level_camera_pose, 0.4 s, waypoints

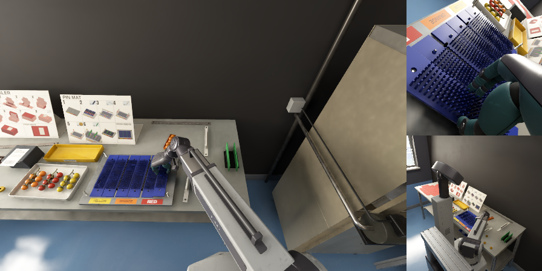R -211 772 491, 0 100 2, -100 0 2, 38, tips 15 18 122, 23 71 123, 6 71 123, -8 29 65, -17 31 56. Base. Head 1 46. Camera 832, 0 72 70, 100 0 0
R447693373500600502400500502038t500500500i500500500m500500500r500500500l500500500 B500500500 E500500

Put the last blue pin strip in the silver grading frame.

R447696373500600502400500502023t502519496i499490498m500491497r500500498l500500501
